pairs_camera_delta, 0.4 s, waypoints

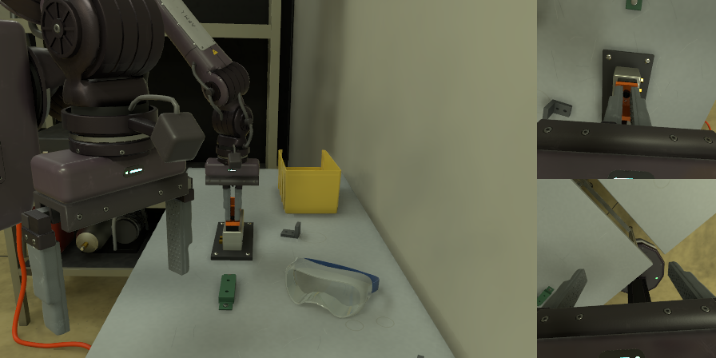R -124 91 391, -3 95 30, -62 22 -75, 110. L -78 77 989, -2 95 30, -100 -1 -4, 9. Base. Camera 460, 2 -95 -30

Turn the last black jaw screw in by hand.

R: position x=+0 y=+0 z=+0 rotation rx=+0.0 ry=+0.0 rz=-0.1 | L: position x=+0 y=+0 z=+0 rotation rx=-0.1 ry=+0.3 rz=+0.1 grip=+7 | base forward=+0 left=+0 turn_left=+0.0
